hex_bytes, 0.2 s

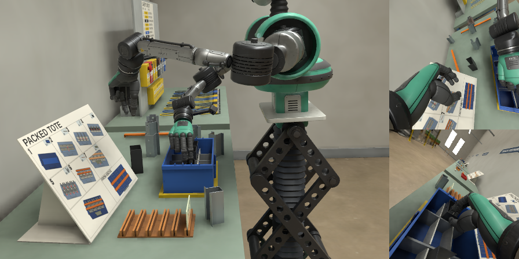R -38 416 1220, 1 94 -34, -5 -34 -94, 2, tips 15 38 123, 24 55 125, 6 55 126, -10 43 55, -22 42 51. L -200 243 1196, -1 100 0, 46 1 -89, 24, tips 15 -27 124, 24 -67 125, 6 -66 125, -10 -40 66, -22 -39 59. Base. Camera 507, -1 25 97, 100 4 0

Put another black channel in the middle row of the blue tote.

7FF8047F7800800800DB17FF7BE8088018547FC80084C7FB8017EA8317FB7ED826800800800800800800BFD800800800800800800800800800800800800800800800800800800
